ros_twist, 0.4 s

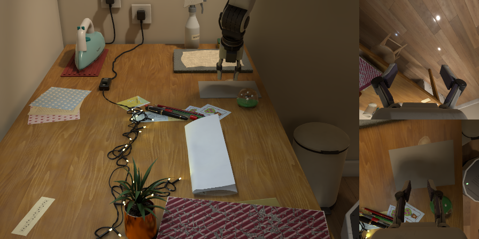R 394 -641 825, -23 -25 -94, -64 77 -4, 40. L 680 247 989, 0 0 -100, 0 100 0, 96. Camera 1439 154 1366, -63 -61 -48, -70 72 0

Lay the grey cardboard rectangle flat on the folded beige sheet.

right_twist: {linear: {x: -0.059, y: -0.026, z: -0.014}, angular: {x: -0.01, y: 0.11, z: 0.20}}
right_gripper: {position: 0.040}
left_twist: {linear: {x: 0.000, y: 0.000, z: 0.000}, angular: {x: 0.00, y: 0.00, z: 0.00}}
left_gripper: {position: 0.096}
